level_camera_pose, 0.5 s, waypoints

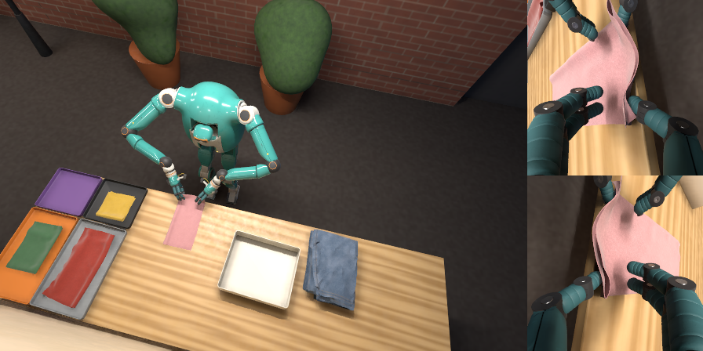R -414 1651 749, 37 69 -62, 0 -66 -75, 29, tips 0 -24 145, 12 22 147, -12 22 147. L -304 1650 724, -61 69 -40, 32 67 66, 29, tips 0 24 145, 12 -22 147, -12 -22 147. Base. Camera 2483, 5 87 48, 100 -5 0
R397913437537569438500434425029t500500500i500500500m500500500 L424913431439569460532567566029t500500500i500500500m500500500 B500500500

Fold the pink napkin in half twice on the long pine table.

R396913438537569438500434425010t500510501i500491500m500489500 L424914432439569460532567566012t500492500i500509500m500509500
